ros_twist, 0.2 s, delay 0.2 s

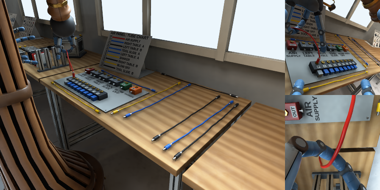R 345 305 169, 1 2 -100, -69 73 1, 0, tips 0 -7 163, 131 0 169, 0 7 163, -131 0 169. L 123 298 244, 84 -55 2, -19 -26 95, 195, tips 0 110 179, 110 0 179, 0 -109 179, -109 0 179. Camera -220 -1006 505, 63 64 -44, 72 -70 0

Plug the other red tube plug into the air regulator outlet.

right_twist: {linear: {x: -0.022, y: 0.010, z: -0.012}, angular: {x: -0.02, y: 0.00, z: 0.00}}
right_gripper: {position: 0.000}
right_thumb: {thumb_x: 0.000, thumb_y: 0.000, thumb_z: 0.000}
right_index: {index_x: 0.000, index_y: 0.000, index_z: 0.000}
right_middle: {middle_x: 0.000, middle_y: 0.000, middle_z: 0.000}
right_ring: {ring_x: 0.000, ring_y: 0.000, ring_z: 0.000}
left_twist: {linear: {x: -0.002, y: 0.000, z: 0.000}, angular: {x: 0.00, y: 0.00, z: 0.00}}
left_gripper: {position: 0.195}
left_thumb: {thumb_x: 0.000, thumb_y: 0.000, thumb_z: 0.000}
left_index: {index_x: 0.000, index_y: 0.000, index_z: 0.000}
left_middle: {middle_x: 0.000, middle_y: 0.000, middle_z: 0.000}
left_ring: {ring_x: 0.000, ring_y: 0.000, ring_z: 0.000}
